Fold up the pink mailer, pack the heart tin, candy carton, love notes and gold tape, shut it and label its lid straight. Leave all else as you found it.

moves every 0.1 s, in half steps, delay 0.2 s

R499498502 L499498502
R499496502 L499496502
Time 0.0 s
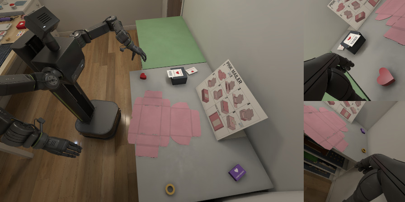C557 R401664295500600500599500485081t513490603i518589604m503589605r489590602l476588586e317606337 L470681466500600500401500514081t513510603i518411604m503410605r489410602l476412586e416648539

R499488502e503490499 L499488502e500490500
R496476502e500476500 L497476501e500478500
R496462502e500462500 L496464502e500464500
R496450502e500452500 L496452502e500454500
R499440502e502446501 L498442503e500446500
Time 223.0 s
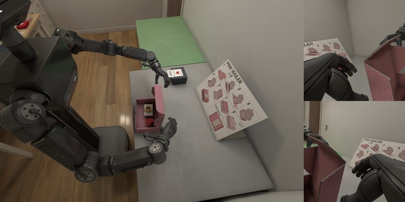C557 R513676332490573568577462552050t513508605i517571606m503571605r490571602l477573592e428662274 L510676395495573432419537546051t513493605i517430605m504429605r489428602l477427591e423648458

R475506538504500524500t500502500m500498500r500498500l500498500 L482508461493500526500t500499500m500502500r500502500l500503500
R481510535508502533500t501504500i500498500r500497500l500498500 L490514466491498534500t500498500r500503500
R490512532509506538500t502512499i500493500m500496500r500494500l500494500 L495514469489492538500t501488499i500506500m500504500r500507500l500506500
R497512528508512540500t502510499i500495499m500497499 L499514474489486538500t501493500i500504500m500502500
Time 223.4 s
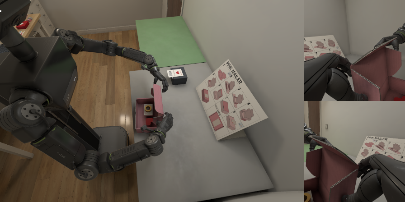C557 R508677339484571569580468551048t512510605i517570606m503570605r490570602l477571592e427663276 L506676387488571430416530545048t512491605i517431605m504430605r489430602l477429591e424648457

R500510523508518537500t502507499i500496499m500497499r500495500l500496500 L501512475487480537500t501493499i500504499m500503499r500506500l500505500
R503510518507522535500t501505500i500496500m500496500r500494500l500495500 L501510482489478533500t501494499i500505499m500505499r500506500l500506500
R504510512505522531500t501504500 L502510489493478531500
R504510505503522530500t501504500m500497500r500496500l500496500 L501508494495480527500t501495499m500504500r500504500l500504500
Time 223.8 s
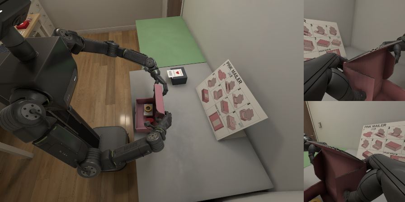C557 R508679344474562574589485544035t512518604i517564605m503566605r490564602l477566592e428664279 L507679382479562424408513536037t512485604i517436605m504434605r489437602l477435591e427648455

R503508502502520527500t501505500i500497500m500496500r500496500l500496500 L502508497496480526500t501495499i500503500m500503500r500503500l500503500
R502508501501520526500t501505499i500497499 L501508498497482524500t501494499i500504500m500503500
R502506501500518523500t501506499i500496499m500497500r500497500l500497500 L500506500498482522500t501493500i500505500m500503500r500502500l500502500
R497506501501514517500t500507499i500496500m500497500r500497500l500497500 L497506501498486515500t500493499i500506499m500503500r500502500l500502500
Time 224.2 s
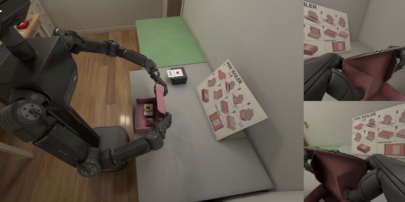C557 R509680345473556578595501533027t513521604i517560605m503561605r490558602l477560592e428664280 L507680381479556420403499525028t513480603i517440605m504439605r489442602l477441591e427647455

R492504498502510508500t500507499i500496500m500497500 L493506500499490506500t500492499i500507499m500504500r500503500l500503500
R488504497503506499500t500508498i500495499m500497499r500498500l500498500 L487504499498494499500t500491498i500508498m500504499r500503500l500503500
R485504498502504492500t500509498i500494499m500496499r500498500l500497500 L485502498498498492500t500491498i500508499m500504500r500503500l500503500
R479504499503500483500t500509497i500494498m500496499r500498500 L478504498497502482500t499491497i500509498m500504499r500503500l500503500
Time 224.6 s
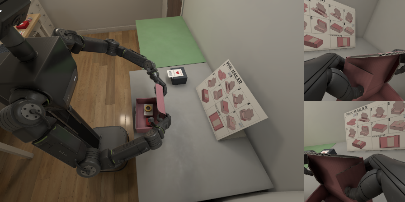C557 R508681345474553581596509525019t514525604i517557605m504558605r490555602l477557592e427665279 L507681381481553417402491517018t514475603i518444605m504443605r490445602l477444591e427646457

R473506498507496474500t500509498i500493499r500498500 L471508499495504474500t499491498i499510498m500504500r500503500l500503500
R466508498509494466500t500509497i500493498m500497500r500498500l500498500 L463510496495508466500t500490497i499510497m500504499r500503500l500503500
R462510498510492460500t500509497i500493498 L460512497494510459500t500490497i499511497m500504499e451542496
R459512499510490457500t499510497i500493498m500497500r500498500l500498500 L457514497494510456500t500490497i500511497m500505499r500503500l500503500
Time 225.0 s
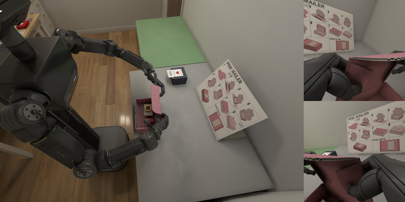C557 R505682345479554582597498525010t514531602i517553604m504554604r490553602l476554592e422667278 L504682381486553416402502518008t514469602i518447604m504448604r490449602l477447591e423648458

R459516499510488457500t499509497i500493498m500497499r500498500 L456518499492512455500t499491497i500512497m500505499
R460524497511484458500t499509497i499492498m500497499r500498500l500498500 L459524499492514455500t499489496i499513496m500505499r500502500l500502500
R463530496511482458500t499511495i499490497m500496499r500498500 L462530498491516457500t499486494i499514494m500506498r500503500l500502500
R467534496511482458500t499513495i499490497l501498500 L466534498493518458500t499484493i499515494m500506498r500504498l500503500
